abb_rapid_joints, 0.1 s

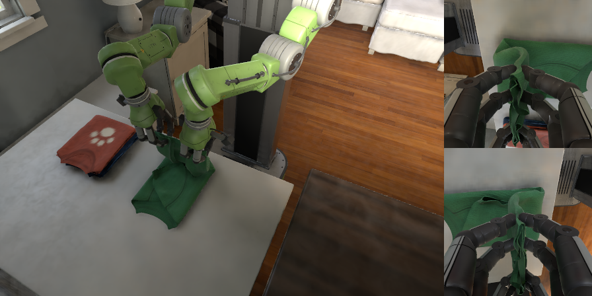R joints -15 -11 60 59 131 147 -42, 454 -56 894, -13 14 -98, -99 -3 12, 0, tips 18 -8 144, 18 7 145, -18 9 145, -18 -7 144. L joints -14 -11 55 65 128 150 -42, 451 64 893, -12 -15 -98, 99 3 -12, 0, tips 18 8 145, 18 -8 145, -18 -10 146, -18 7 144. Torso joints 747. Base. Camera 847 356 1490, -57 -31 -76, -48 88 0
T_ROB_R: MoveAbsJ [-14.8,-11.5,59.9,59.2,130.8,147.0,-42.0], vmax, fine, tool0;
T_ROB_R: g_MoveTo 0.0;
T_ROB_R: Set_thumb [18.0,-7.9,144.3];
T_ROB_R: Set_index [18.4,7.4,144.6];
T_ROB_R: Set_middle [-18.4,9.3,145.4];
T_ROB_R: Set_ring [-18.4,-7.0,144.1];
T_ROB_L: MoveAbsJ [-13.7,-11.3,55.5,65.4,128.4,150.5,-42.5], vmax, fine, tool0;
T_ROB_L: g_MoveTo 0.2;
T_ROB_L: Set_thumb [18.0,7.8,145.1];
T_ROB_L: Set_index [18.4,-8.3,144.9];
T_ROB_L: Set_middle [-18.4,-10.2,145.6];
T_ROB_L: Set_ring [-18.4,6.8,143.8];
Set_torso [747.1];
Set_base [0.0,0.0,0.0];

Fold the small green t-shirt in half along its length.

T_ROB_R: MoveAbsJ [-14.7,-10.4,59.0,58.7,131.2,146.5,-41.8], vmax, fine, tool0;
T_ROB_R: Set_thumb [18.2,11.8,133.0];
T_ROB_R: Set_index [18.4,-21.8,126.6];
T_ROB_R: Set_middle [-18.4,-21.0,126.9];
T_ROB_R: Set_ring [-18.4,21.5,126.7];
T_ROB_L: MoveAbsJ [-13.6,-10.3,54.6,65.0,128.9,150.0,-42.2], vmax, fine, tool0;
T_ROB_L: g_MoveTo 0.0;
T_ROB_L: Set_thumb [18.1,-12.9,133.6];
T_ROB_L: Set_index [18.4,21.5,126.7];
T_ROB_L: Set_middle [-18.4,21.0,126.2];
T_ROB_L: Set_ring [-18.4,-21.5,126.9];
Set_base [0.0,-0.1,0.0];
